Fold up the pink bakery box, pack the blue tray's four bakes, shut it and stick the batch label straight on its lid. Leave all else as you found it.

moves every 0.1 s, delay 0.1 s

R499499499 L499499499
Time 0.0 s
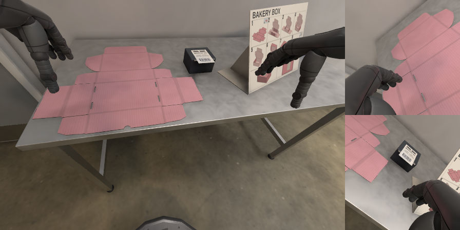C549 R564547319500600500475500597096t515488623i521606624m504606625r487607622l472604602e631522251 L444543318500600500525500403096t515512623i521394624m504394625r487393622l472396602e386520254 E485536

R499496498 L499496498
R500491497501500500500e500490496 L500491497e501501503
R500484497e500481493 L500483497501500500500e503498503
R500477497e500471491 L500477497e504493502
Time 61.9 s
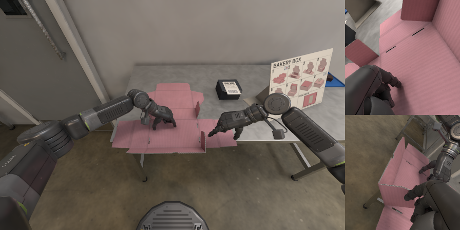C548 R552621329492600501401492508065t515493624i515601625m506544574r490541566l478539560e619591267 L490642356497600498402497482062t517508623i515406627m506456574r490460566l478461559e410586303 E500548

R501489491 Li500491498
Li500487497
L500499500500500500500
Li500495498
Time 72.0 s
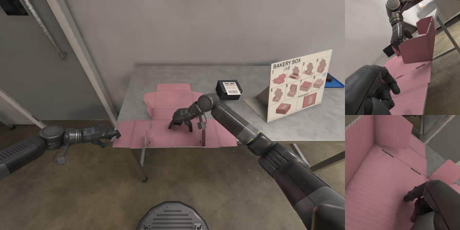C548 R509644355499600501401499517066t515490623i515600625m506544574r490541566l478539560e583603295 L432642337545587519419549467026t516482607i516425608m506456574r490460567l478461559e370581256 E500548

hold
hold
hold
hold
L501501502
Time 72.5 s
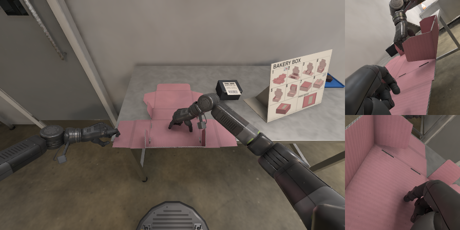C548 R509644355499600501401499517066t515491623i515600625m506544574r490541566l478539560e583603295 L431642337545587519420549466026t516482607i516425608m506456574r490460567l478461559e370581256 E500548

hold
hold
L501500502
hold
hold
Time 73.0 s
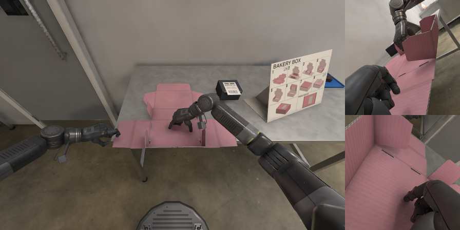C548 R509644355499600501401499517066t515491623i515600625m506544574r490541566l478539560e583603295 L431642337545587519420549466026t516482607i516425608m506456574r490460567l478461559e370582256 E500548

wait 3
L501501501
L502508500
L503516499
L504522499500501501500
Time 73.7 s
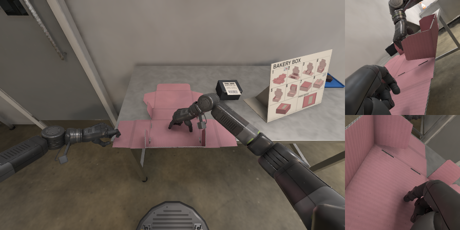C548 R509644355499600501401499517066t515491623i515600625m506544574r490541566l478539560e583603295 L432645337545587519420549466026t516482607i516425608m506456574r490460567l478461559e371584256 E500548

L505521499
L513513500
L520502501
L523488501500501500500
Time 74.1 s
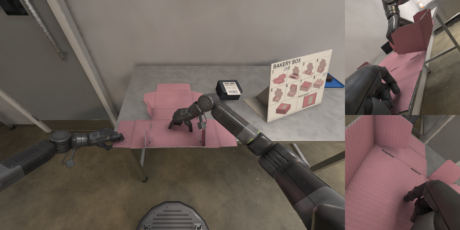C548 R509644355499600501401499517066t515490623i515600625m506544574r490541566l478539560e583603295 L436650337545588519419548467026t516482607i516425608m506456574r490460567l478461559e373588257 E500548

L519476501500502501500
L516463501499504502500
L515455501499505503500
L519451500499505503500
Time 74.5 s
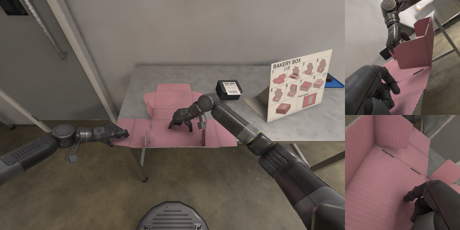C548 R509644355499600501401499517066t515491623i515599625m506544574r490541566l478539560e583603295 L443638337543589516417546470027t516482607i516425608m506456574r490460567l478461559e371582259 E500548

L525452500498505503500
L531456501498505503500
L536460501499505503500t501499499
L542466501499504503500
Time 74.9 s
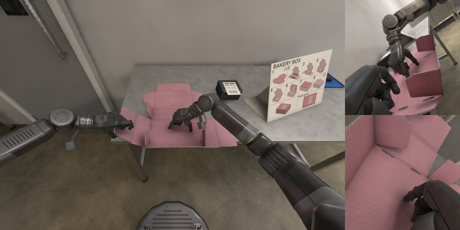C548 R509644355499600501401499517066t515491623i515599625m506544574r490541566l478539560e583603295 L453621336540591512413542475027t516482607i516425608m506456574r490460567l478461559e371576264 E500548

L545472501499503503500e510496528
L543479501499502502500
L538485501499501502500
L530491501r500500499
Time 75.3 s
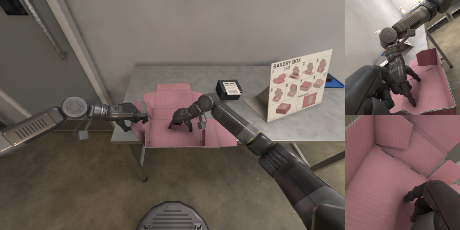C548 R509644355499600501401499517066t515491623i515599625m506544574r490541566l478539560e583603295 L469612336537592510411539478026t517482607i516425608m506456574r490460567l478461559e375576274 E500548

L520496501t500499499
L497501501
L473507501500499499500
L459513501501499498500
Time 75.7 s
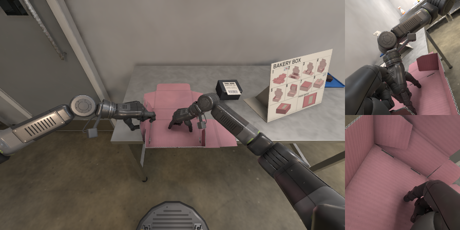C548 R509644355499600501401499517066t515491623i515600625m506544574r490541566l478539560e582603294 L471611336537592509410538477026t517481606i516425608m506456574r490460566l478461559e376576277 E500548

L459517500501499497500
L466517501
L473516501500499498500
L481513502500499499500t500500501e495498490
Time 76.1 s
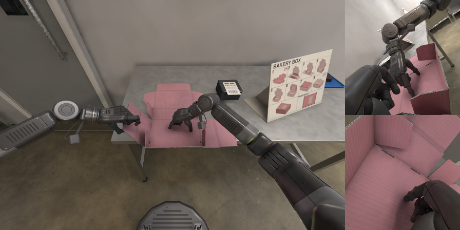C548 R509644355499600501401499517066t515491623i515599625m506544574r490541566l478539560e583603295 L457617336540591511412541477025t517481606i516425608m506456574r490460566l478461559e372576267 E500548

L485512501500498499500
L489509502t500501501
L489510501500498499500
L489509502
